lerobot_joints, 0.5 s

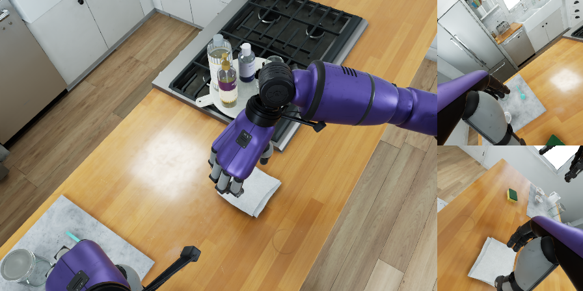R joints 63 31 -51 72 78 -83 -51, 870 -306 110, 3 -18 -98, 19 97 -17, 93, tips 26 23 218, 37 142 219, 7 143 219, -22 142 212, -48 145 191. L joints 65 12 -38 88 26 -102 38, 907 142 312, 0 0 -100, -100 0 0, 168, tips 26 18 216, 37 -182 218, 7 -183 219, -22 -184 213, -49 -181 180. Torso joints 606. Camera 615 90 1060, 35 -38 -85, -82 -57 -9
{"right_j1.pos": 63.3, "right_j2.pos": 31.4, "right_j3.pos": -50.6, "right_j4.pos": 71.7, "right_j5.pos": 78.1, "right_j6.pos": -82.9, "right_j7.pos": -51.2, "right_grip.pos": 55, "right_thumb_x.pos": 26.2, "right_thumb_y.pos": 23.1, "right_thumb_z.pos": 217.7, "right_index_x.pos": 36.6, "right_index_y.pos": 142.1, "right_index_z.pos": 219.4, "right_middle_x.pos": 7.0, "right_middle_y.pos": 143.0, "right_middle_z.pos": 219.5, "right_ring_x.pos": -22.1, "right_ring_y.pos": 142.0, "right_ring_z.pos": 212.4, "right_little_x.pos": -48.5, "right_little_y.pos": 145.4, "right_little_z.pos": 191.3, "left_j1.pos": 64.9, "left_j2.pos": 12.1, "left_j3.pos": -38.5, "left_j4.pos": 88.1, "left_j5.pos": 25.8, "left_j6.pos": -101.9, "left_j7.pos": 37.8, "left_grip.pos": 100, "left_thumb_x.pos": 26.3, "left_thumb_y.pos": 18.5, "left_thumb_z.pos": 216.2, "left_index_x.pos": 36.9, "left_index_y.pos": -182.3, "left_index_z.pos": 218.3, "left_middle_x.pos": 7.0, "left_middle_y.pos": -182.9, "left_middle_z.pos": 219.3, "left_ring_x.pos": -21.9, "left_ring_y.pos": -184.0, "left_ring_z.pos": 212.7, "left_little_x.pos": -49.1, "left_little_y.pos": -180.7, "left_little_z.pos": 180.0, "t1.pos": 605.9}

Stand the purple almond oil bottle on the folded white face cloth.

{"right_j1.pos": 62.4, "right_j2.pos": 37.3, "right_j3.pos": -52.0, "right_j4.pos": 85.3, "right_j5.pos": 63.0, "right_j6.pos": -73.2, "right_j7.pos": -41.6, "right_grip.pos": 55, "right_thumb_x.pos": 26.4, "right_thumb_y.pos": 23.1, "right_thumb_z.pos": 217.7, "right_index_x.pos": 36.6, "right_index_y.pos": 140.8, "right_index_z.pos": 219.5, "right_middle_x.pos": 6.6, "right_middle_y.pos": 141.5, "right_middle_z.pos": 219.4, "right_ring_x.pos": -22.1, "right_ring_y.pos": 142.2, "right_ring_z.pos": 212.4, "right_little_x.pos": -48.5, "right_little_y.pos": 145.6, "right_little_z.pos": 191.3, "left_j1.pos": 64.8, "left_j2.pos": 12.2, "left_j3.pos": -38.5, "left_j4.pos": 88.3, "left_j5.pos": 25.7, "left_j6.pos": -101.9, "left_j7.pos": 37.9, "left_grip.pos": 100, "left_thumb_x.pos": 26.2, "left_thumb_y.pos": 18.4, "left_thumb_z.pos": 216.2, "left_index_x.pos": 36.9, "left_index_y.pos": -182.3, "left_index_z.pos": 218.3, "left_middle_x.pos": 7.0, "left_middle_y.pos": -182.9, "left_middle_z.pos": 219.3, "left_ring_x.pos": -22.0, "left_ring_y.pos": -184.0, "left_ring_z.pos": 212.7, "left_little_x.pos": -49.1, "left_little_y.pos": -180.7, "left_little_z.pos": 180.0, "t1.pos": 606.3}
